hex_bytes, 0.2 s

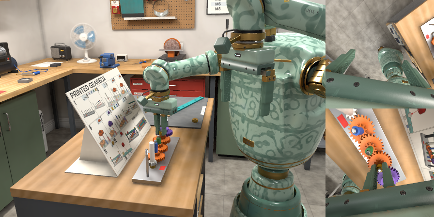R -16 403 969, 0 100 0, -87 0 49, 13. L 174 195 621, 0 100 0, -47 0 88, 110. Base. Camera 490, -1 31 95, 100 3 0

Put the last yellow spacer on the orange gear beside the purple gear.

800800817800800800FFF800800800800800800000800800800
